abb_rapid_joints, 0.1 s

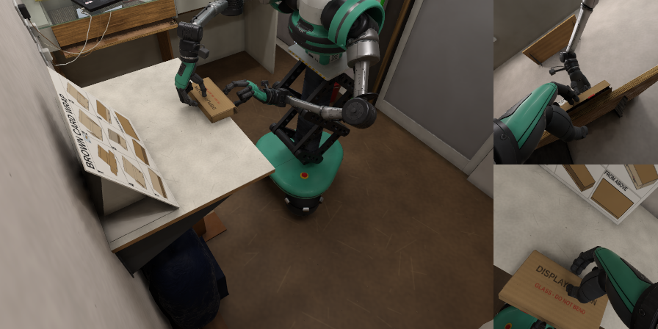R joints 102 -3 -85 40 84 -80 44, 615 73 986, -39 12 -91, 92 6 -38, 29, tips 15 25 124, 24 69 125, 6 69 125, -10 40 66, -21 39 60. L joints 44 48 -84 119 -77 -73 112, 492 70 935, 96 -15 -24, -24 3 -97, 56, tips 15 -12 125, 24 -82 126, 6 -83 125, -10 -40 66, -21 -39 59. Torso joints 230. Base. Camera 934 932 1694, -33 -55 -77, -86 52 -1
T_ROB_R: MoveAbsJ [101.6,-3.2,-84.6,40.1,84.3,-80.4,43.8], vmax, fine, tool0;
T_ROB_R: g_MoveTo 28.6;
T_ROB_R: Set_thumb [15.0,25.2,124.1];
T_ROB_R: Set_index [23.6,68.9,125.1];
T_ROB_R: Set_middle [6.1,68.8,125.1];
T_ROB_R: Set_ring [-9.7,40.2,66.2];
T_ROB_R: Set_little [-21.2,39.3,59.7];
T_ROB_L: MoveAbsJ [44.0,47.5,-84.3,118.5,-77.4,-73.5,111.6], vmax, fine, tool0;
T_ROB_L: g_MoveTo 55.7;
T_ROB_L: Set_thumb [14.9,-11.8,124.8];
T_ROB_L: Set_index [23.5,-81.9,125.7];
T_ROB_L: Set_middle [6.4,-83.3,125.3];
T_ROB_L: Set_ring [-9.6,-40.2,65.8];
T_ROB_L: Set_little [-21.5,-38.8,59.4];
Set_torso [230.1];
Set_base [0.0,0.0,0.0];

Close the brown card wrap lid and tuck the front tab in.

T_ROB_R: MoveAbsJ [101.5,-2.5,-84.8,42.1,83.7,-80.0,45.1], vmax, fine, tool0;
T_ROB_R: g_MoveTo 25.3;
T_ROB_R: Set_thumb [13.8,28.0,124.4];
T_ROB_R: Set_index [23.7,69.0,125.1];
T_ROB_R: Set_middle [6.1,68.9,125.1];
T_ROB_R: Set_ring [-10.1,40.2,66.0];
T_ROB_R: Set_little [-21.0,39.3,60.0];
T_ROB_L: MoveAbsJ [44.3,47.3,-84.0,117.7,-76.5,-72.7,112.0], vmax, fine, tool0;
T_ROB_L: g_MoveTo 52.1;
T_ROB_L: Set_thumb [14.9,-11.9,124.8];
T_ROB_L: Set_index [23.5,-82.3,125.7];
T_ROB_L: Set_middle [6.3,-75.0,124.4];
T_ROB_L: Set_ring [-9.6,-40.3,65.7];
T_ROB_L: Set_little [-21.3,-38.7,59.3];
Set_base [-0.1,0.0,0.0];
